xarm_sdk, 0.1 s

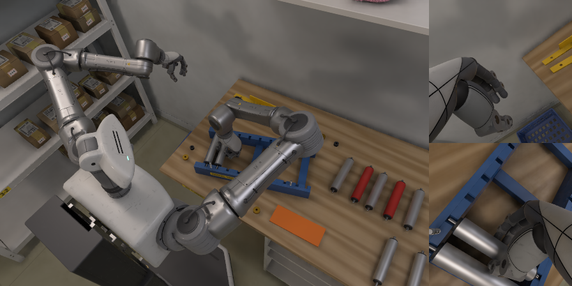R 482 -6 58, -17 50 -85, 27 -80 -53, 34, tips 14 25 134, 25 75 135, 6 75 135, -11 43 71. L 621 324 222, 0 0 -100, -100 0 0, 30, tips 15 -27 134, 26 -74 135, 7 -74 135, -11 -43 71. Base. Camera -41 -505 1103, 41 43 -80, 59 -80 -12
right.set_servo_cartesian([482.3, -5.9, 57.8, -147.9, -0.1, 18.8])
right.set_gripper_position(277)
right.move_thumb(14.4, 25.2, 134.0)
right.move_index(25.5, 74.9, 135.4)
right.move_middle(6.5, 75.4, 135.2)
right.move_ring(-10.9, 43.5, 71.1)
left.set_servo_cartesian([620.8, 323.5, 221.7, 180.0, 0.1, -90.2])
left.set_gripper_position(249)
left.move_thumb(14.7, -27.4, 134.4)
left.move_index(25.6, -74.1, 135.3)
left.move_middle(6.7, -73.9, 135.0)
left.move_ring(-10.7, -43.2, 71.3)
base.move(0.0, 0.0, 0.0)

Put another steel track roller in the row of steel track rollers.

right.set_gripper_position(212)
right.move_thumb(15.4, 29.2, 134.0)
right.move_index(25.5, 69.9, 135.5)
right.move_middle(6.5, 70.4, 135.2)
right.move_ring(-10.9, 43.3, 70.5)
left.set_gripper_position(253)
left.move_thumb(14.5, -27.3, 133.7)
left.move_middle(6.7, -74.2, 134.9)
left.move_ring(-10.7, -43.7, 70.6)
